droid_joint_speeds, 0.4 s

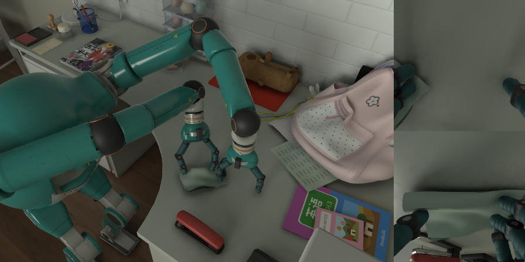R joints 151 -18 -97 43 101 -100 33, 410 231 28, 35 -39 -85, 60 79 -12, 73, tips 0 -44 145, 12 50 146, -12 43 147. L joints -27 141 53 96 -63 63 46, 541 264 20, 6 -6 -100, 99 13 6, 99, tips 0 59 146, 12 -57 146, -12 -58 147. Torso joints 269. Camera 754 -259 829, -40 56 -73, 82 57 -1

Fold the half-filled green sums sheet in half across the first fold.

[-0.03, -0.13, 0.02, -0.27, 0.03, -0.09, 0.21, 0.44, 0.000, 0.000, 0.000, 0.000, 0.000, 0.000, 0.000, 0.000, 0.000, 0.00, 0.00, 0.00, 0.00, 0.00, 0.00, 0.00, 0.33, 0.000, 0.000, 0.000, 0.000, 0.000, 0.000, 0.000, -0.003, 0.002, 0.000]
